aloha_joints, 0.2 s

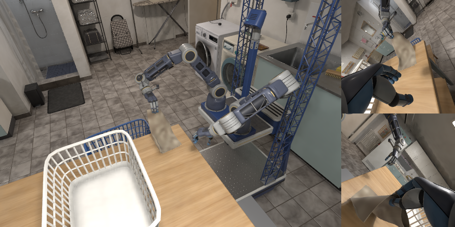R joints 11 30 2 89 -119 -84 61, 692 -41 1048, 0 43 -90, 0 90 43, 0, tips 12 32 106, 16 44 106, 2 41 107, -11 39 102. L joints 102 37 86 111 4 52 -75, 571 287 1031, 5 -7 -100, -62 78 -9, 48, tips 13 -9 105, 18 -69 106, 4 -69 106, -10 -70 102. Torso joints 460. Camera 980 925 1825, -28 -73 -63, -91 41 -6
[1.772, 0.639, 1.495, 1.934, 0.073, 0.902, -1.315, 0.60, 0.013, -0.009, 0.105, 0.018, -0.069, 0.106, 0.004, -0.069, 0.106, -0.010, -0.070, 0.102, 0.193, 0.522, 0.042, 1.551, -2.080, -1.461, 1.060, 0.00, 0.012, 0.032, 0.106, 0.016, 0.044, 0.106, 0.002, 0.041, 0.107, -0.011, 0.039, 0.102, 0.460]

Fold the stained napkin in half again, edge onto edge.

[1.807, 0.633, 1.504, 1.937, 0.079, 0.905, -1.314, 0.60, 0.013, -0.009, 0.105, 0.018, -0.070, 0.106, 0.004, -0.069, 0.106, -0.010, -0.070, 0.102, 0.142, 0.459, 0.011, 1.447, -2.174, -1.486, 1.218, 0.00, 0.015, 0.051, 0.098, 0.016, 0.031, 0.101, 0.004, 0.034, 0.103, -0.011, 0.039, 0.102, 0.460]
